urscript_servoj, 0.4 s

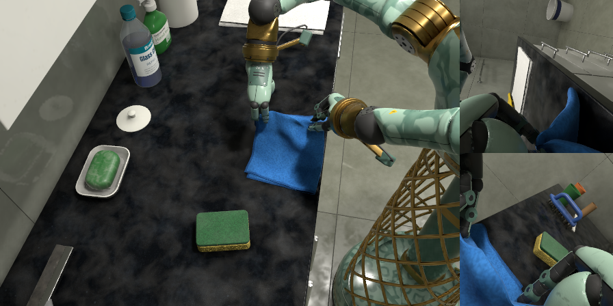R joints 152 98 40 116 -76 -70 -24, 341 -287 93, 1 0 -100, 71 71 1, 0, tips 14 28 105, 19 40 105, 5 38 53. L joints 126 -18 56 94 -135 13 33, 269 -218 91, 34 -44 -83, 71 70 -9, 0, tips 11 -34 104, 13 -49 105, 6 -38 53. Torso joints 705. Camera 641 166 724, -26 -53 -81, -85 53 -7
servoj([2.6608, 1.7105, 0.7017, 2.0301, -1.3344, -1.2180, -0.4235]) # right
rq_move(255) # right
set_thumb([0.014, 0.028, 0.105]) # right
set_index([0.019, 0.040, 0.105]) # right
set_middle([0.005, 0.038, 0.053]) # right
servoj([2.2057, -0.3122, 0.9851, 1.6321, -2.3521, 0.2264, 0.5704]) # left
rq_move(255) # left
set_thumb([0.011, -0.034, 0.104]) # left
set_index([0.013, -0.049, 0.105]) # left
set_middle([0.006, -0.038, 0.053]) # left
set_torso([0.705])

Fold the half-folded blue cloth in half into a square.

servoj([2.6760, 1.7093, 0.7299, 2.0244, -1.3215, -1.2557, -0.4091]) # right
set_thumb([0.014, 0.041, 0.101]) # right
set_index([0.016, 0.031, 0.101]) # right
servoj([2.2249, -0.3032, 0.9910, 1.6258, -2.3375, 0.2599, 0.5847]) # left
rq_move(254) # left
set_thumb([0.014, -0.044, 0.101]) # left
set_index([0.015, -0.039, 0.102]) # left
set_middle([0.006, -0.037, 0.053]) # left
